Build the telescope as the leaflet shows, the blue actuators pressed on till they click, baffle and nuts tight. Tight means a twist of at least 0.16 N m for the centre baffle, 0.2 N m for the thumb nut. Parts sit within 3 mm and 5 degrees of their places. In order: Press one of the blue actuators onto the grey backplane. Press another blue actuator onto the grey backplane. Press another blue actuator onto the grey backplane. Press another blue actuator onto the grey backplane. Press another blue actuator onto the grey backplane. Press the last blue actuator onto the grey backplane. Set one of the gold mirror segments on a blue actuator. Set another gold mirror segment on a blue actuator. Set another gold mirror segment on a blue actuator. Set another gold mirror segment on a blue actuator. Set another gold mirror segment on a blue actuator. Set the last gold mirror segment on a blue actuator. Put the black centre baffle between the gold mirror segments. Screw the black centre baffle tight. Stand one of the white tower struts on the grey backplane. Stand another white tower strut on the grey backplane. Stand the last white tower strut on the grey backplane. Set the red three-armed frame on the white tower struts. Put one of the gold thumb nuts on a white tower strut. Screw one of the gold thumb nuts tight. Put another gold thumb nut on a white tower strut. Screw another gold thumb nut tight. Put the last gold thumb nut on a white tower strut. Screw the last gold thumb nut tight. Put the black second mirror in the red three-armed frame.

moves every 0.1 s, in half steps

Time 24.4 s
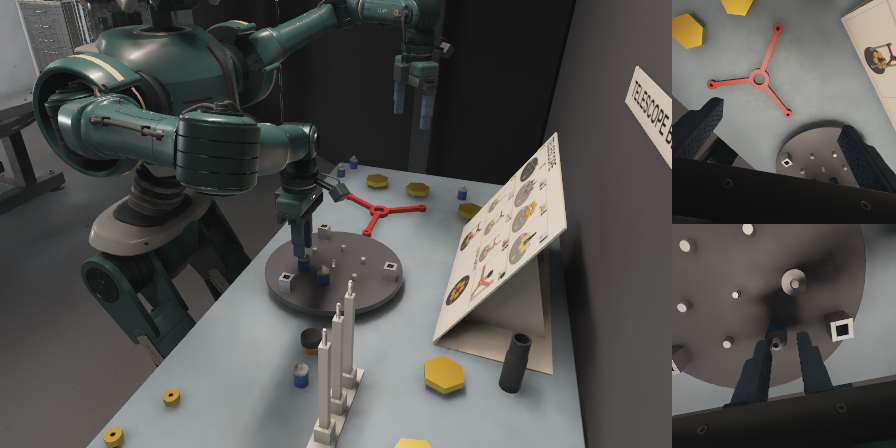C529 R486622443500600499466500406026e469545373 L545579509500600499535500406110e508528574

R501472421
R500488401e422486431
R498502395
R498510394
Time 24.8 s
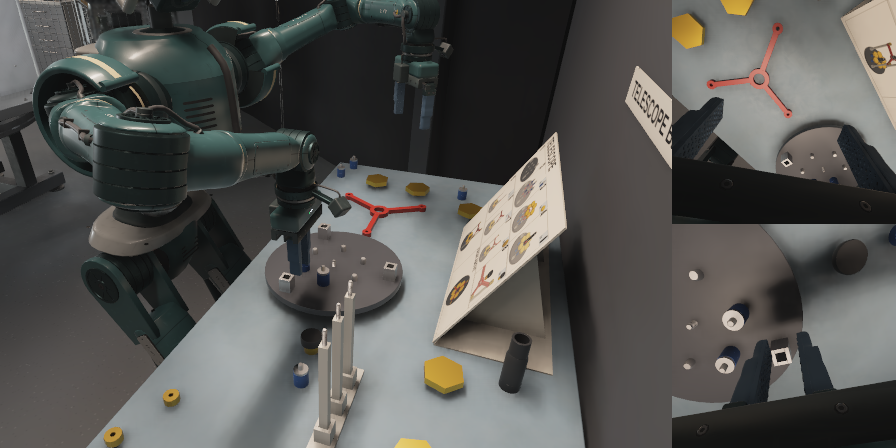C529 R486619424501600500466500406026e454543359 L545579509500600499535500406110e508528574

R500516394499500502500
R501518393
R503520393
R505516394
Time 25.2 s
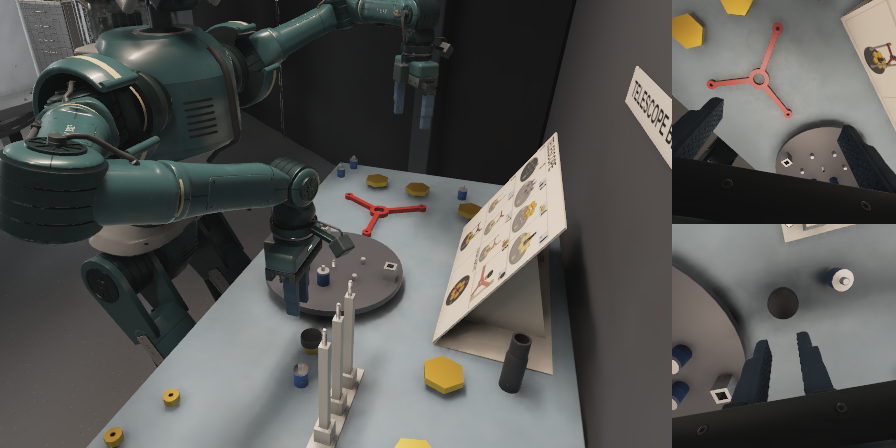C529 R487623399500600500466500406026e436546350 L545579509500600499535499406110e508528574

R507514395e439504480
R507510409
R506508430
R505504460499500502500
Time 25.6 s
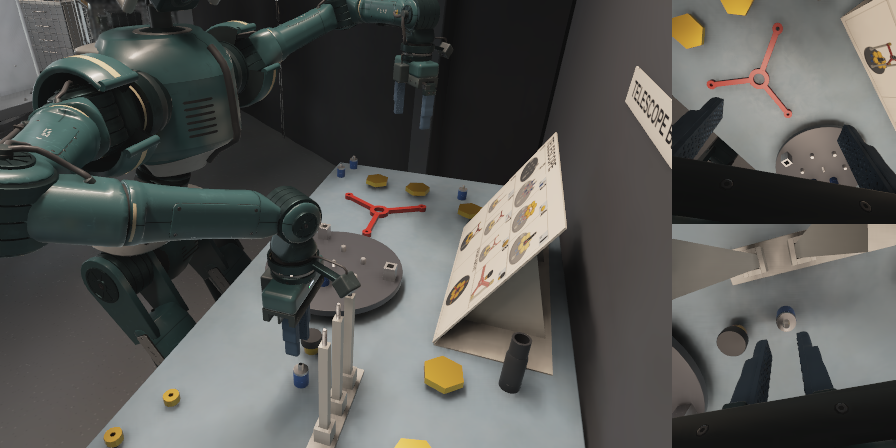C529 R488625382500600500466500406026e426547346 L545579509500600499535500406110e508528574

hold
R500500500
hold
R500504500500500500489
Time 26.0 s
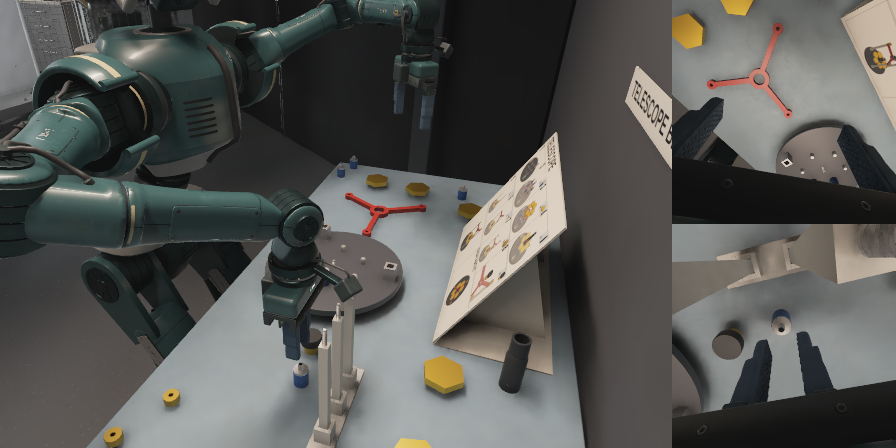C529 R489625381500600500466500406026e425547346 L545579509500600500535500406110e508528574

R502522501
R504542502
R504550502
R502544501
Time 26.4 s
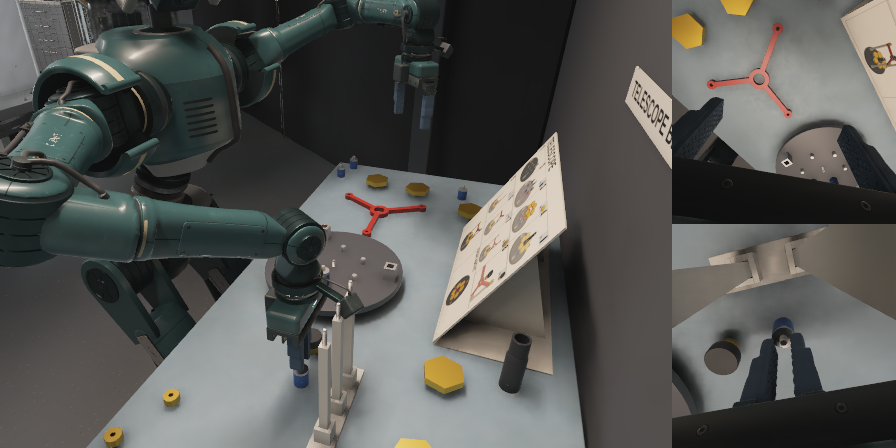C529 R489633381500600500466500406015e428550347 L545579509500600500535500406110e508528574

R500528500
hold
hold
R500500500500500500485
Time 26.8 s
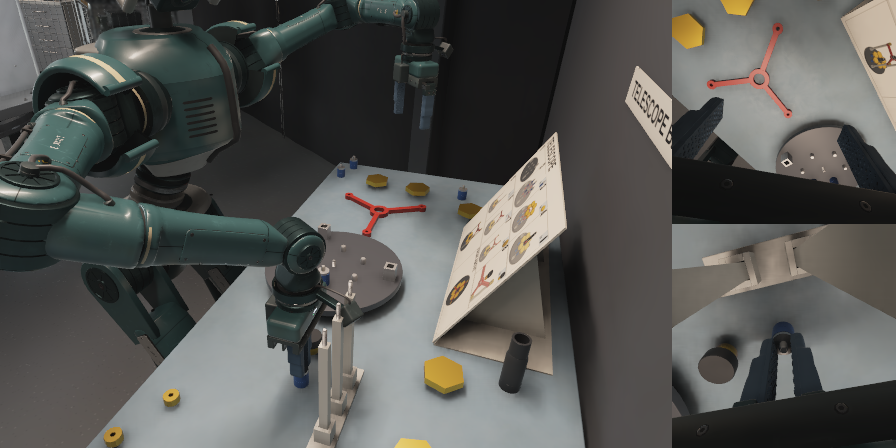C529 R489636381500600500466500406015e429551347 L545579509500600500535500406110e508528574

hold
hold
hold
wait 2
R495478506
